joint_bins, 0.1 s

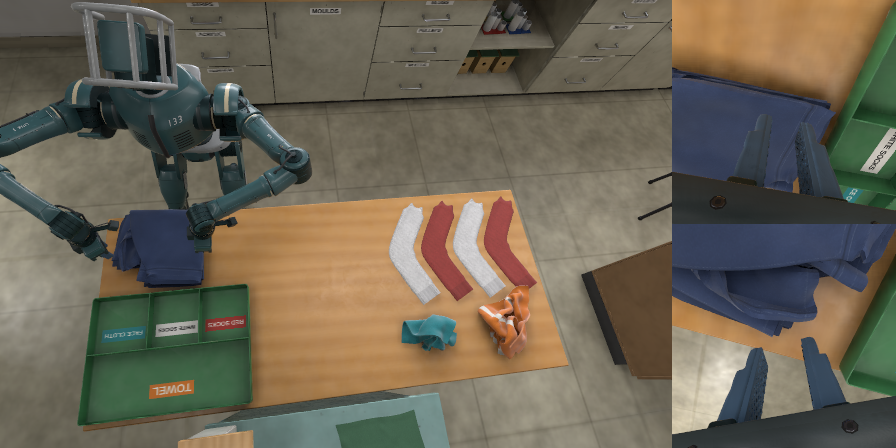R joints 115 40 -116 103 -74 77 112, 456 -179 155, 0 0 -100, 82 57 0, 30. L joints 106 42 -101 106 -75 77 -23, 442 131 172, 1 -17 -98, 100 8 0, 22. Torso joints 353. Base. Camera 850 442 1323, -38 9 -92, 4 100 8

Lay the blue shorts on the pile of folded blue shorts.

128 127 125 127 128 125 116 70 128 128 128 128 128 128 128 50 129 128 128 128
